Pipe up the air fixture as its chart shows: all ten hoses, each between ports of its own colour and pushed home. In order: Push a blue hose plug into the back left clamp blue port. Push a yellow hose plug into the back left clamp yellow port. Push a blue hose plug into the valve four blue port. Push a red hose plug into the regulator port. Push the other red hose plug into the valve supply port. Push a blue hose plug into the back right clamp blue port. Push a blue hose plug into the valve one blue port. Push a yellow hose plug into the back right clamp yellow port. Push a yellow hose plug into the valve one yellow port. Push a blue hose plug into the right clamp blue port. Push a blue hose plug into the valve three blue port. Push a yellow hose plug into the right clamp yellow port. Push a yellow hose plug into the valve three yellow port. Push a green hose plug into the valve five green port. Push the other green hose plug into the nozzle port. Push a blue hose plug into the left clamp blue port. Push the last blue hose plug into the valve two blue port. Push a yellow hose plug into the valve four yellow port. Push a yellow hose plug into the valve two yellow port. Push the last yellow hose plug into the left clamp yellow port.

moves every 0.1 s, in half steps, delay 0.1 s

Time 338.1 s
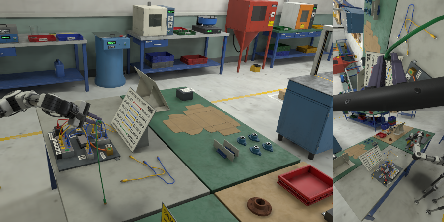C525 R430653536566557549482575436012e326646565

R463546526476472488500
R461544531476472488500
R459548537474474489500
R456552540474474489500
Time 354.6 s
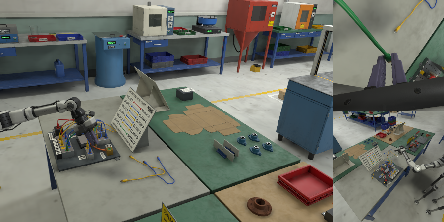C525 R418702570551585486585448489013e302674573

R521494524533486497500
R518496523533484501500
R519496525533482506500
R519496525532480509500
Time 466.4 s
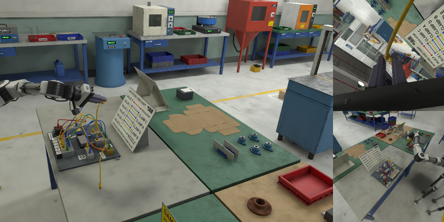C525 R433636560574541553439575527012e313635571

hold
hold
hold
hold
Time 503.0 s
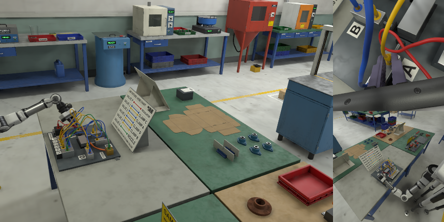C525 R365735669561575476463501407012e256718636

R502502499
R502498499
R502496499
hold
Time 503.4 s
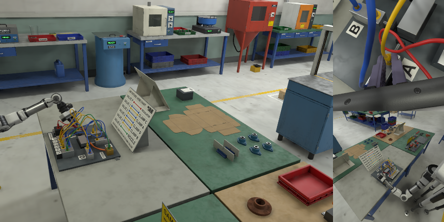C525 R365735669560577476463500407012e256717637

hold
hold
hold
R500494500
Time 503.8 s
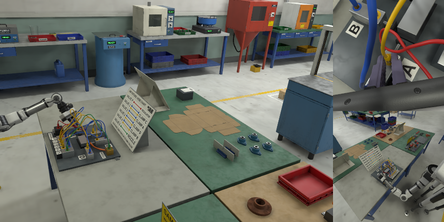C525 R365735669559577476463500407012e256717637

hold
hold
R499498498
R499500498499500498515
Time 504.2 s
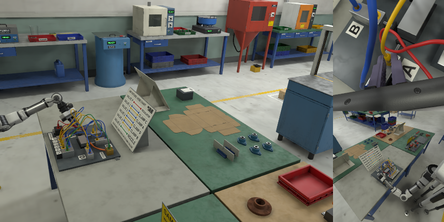C525 R365735669559577476463500407011e256717637

R499502498499500498509
hold
hold
hold
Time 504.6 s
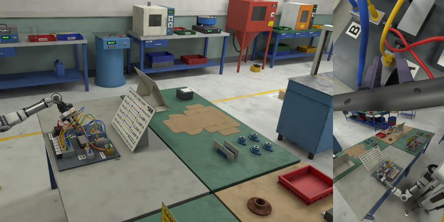C525 R365735668560576476463500407025e256717637

hold
R498498501
R491488504
R480474510e485488511
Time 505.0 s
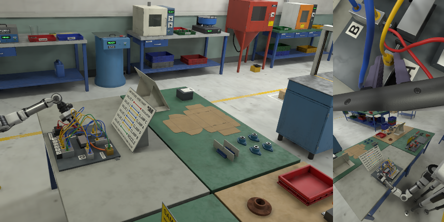C525 R365735668560576476463499407020e256717637

R469456513
R459444515
R455438517
R456442518
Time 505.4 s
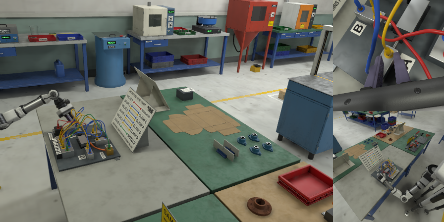C525 R358726671560576476463500407020e251714640

R465454515
R475464513500500500518
R477470507
R471468508500500500536e482482508
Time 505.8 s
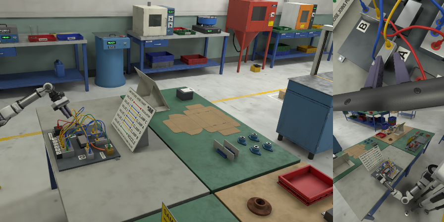C525 R351716674560576476463500407020e248711641

R459458511
R449448513500500500540
R443444515500500500540
R442442516500500500540
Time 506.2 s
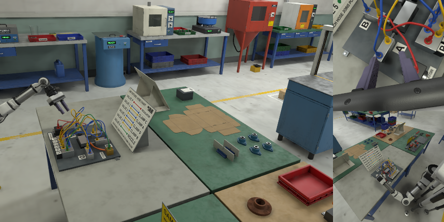C525 R343708676560576476463500407053e243707643

R442442516500502500532
R445446514500502500536e472468511
R457456511
R471470508
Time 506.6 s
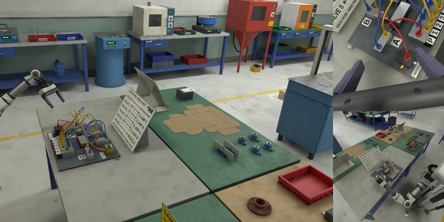C525 R331697679560576476463500407110e237701644

R486484504498500501500
hold
hold
R500500500
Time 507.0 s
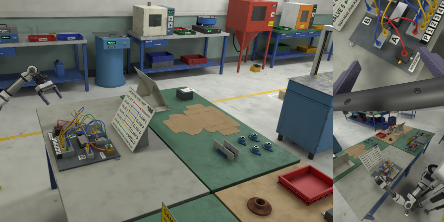C525 R328694679560576476463499407110e237700645

hold
hold
hold
hold
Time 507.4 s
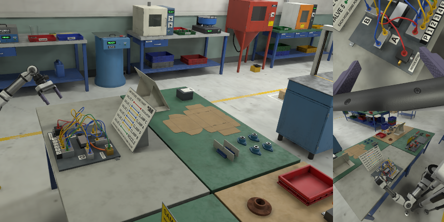C525 R328694679560576476463499407110e237700645

hold
hold
hold
hold
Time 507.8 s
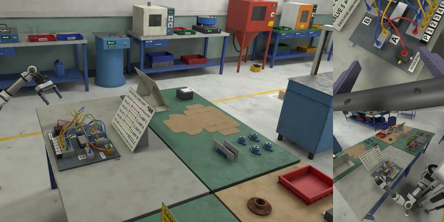C525 R328694679560576476463499407110e237700645

done
